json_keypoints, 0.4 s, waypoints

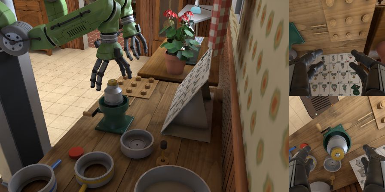R 471 52 198, 0 0 -100, 35 94 1, 126, tips 19 -73 147, 18 73 147, -18 73 146, -18 -73 146. L 438 342 205, 34 0 -94, 0 100 0, 69, tips 19 43 146, 18 -43 146, -18 -43 146, -18 42 146. Base. Camera 924 -623 574, -37 79 -48, 90 43 1
{"right": {"points": [470.8, 51.1, 317.9, 446.1, -16.9, 197.5, 496.5, 120.2, 198.3], "thumb": [18.7, -73.3, 146.6], "index": [18.4, 73.0, 146.7], "middle": [-18.4, 73.1, 146.3], "ring": [-18.4, -73.0, 146.2]}, "left": {"points": [397.3, 342.4, 318.4, 438.0, 386.8, 205.5, 437.7, 297.4, 205.5], "thumb": [18.6, 42.6, 146.1], "index": [18.4, -42.8, 146.3], "middle": [-18.4, -42.8, 146.3], "ring": [-18.4, 42.4, 146.3]}, "base": [0.0, 0.0, 0.000]}

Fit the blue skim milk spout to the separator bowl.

{"right": {"points": [468.5, 23.6, 346.4, 443.7, -44.4, 226.0, 494.2, 92.7, 226.9], "thumb": [18.7, -72.7, 146.2], "index": [18.4, 73.5, 146.1], "middle": [-18.4, 73.5, 146.2], "ring": [-18.4, -72.9, 146.1]}, "left": {"points": [397.4, 342.3, 318.4, 438.1, 387.2, 205.5, 437.8, 297.1, 205.5], "thumb": [18.6, 42.8, 146.1], "index": [18.4, -43.4, 146.3], "middle": [-18.4, -43.1, 146.3], "ring": [-18.4, 42.7, 146.3]}, "base": [0.0, 0.2, 0.000]}
